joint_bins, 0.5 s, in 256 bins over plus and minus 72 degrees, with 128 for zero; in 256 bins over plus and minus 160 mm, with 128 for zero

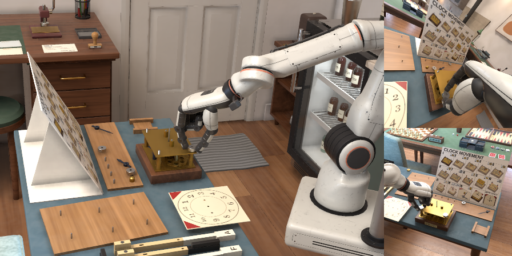R joints -29 -22 132 -48 44 44, 482 160 102, 9 0 -100, 99 -6 9, 7, tips 17 47 175, 23 86 178, 9 64 89, -14 60 79, -31 59 72. Torso joints 345. Base. Camera 71 1614 913, 25 -86 -45, -95 -31 7

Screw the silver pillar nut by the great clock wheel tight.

118 135 122 106 153 160 0 130 131 127 128 125 126 128 128 128 128 128 128 128 128 128 128 128 128 128
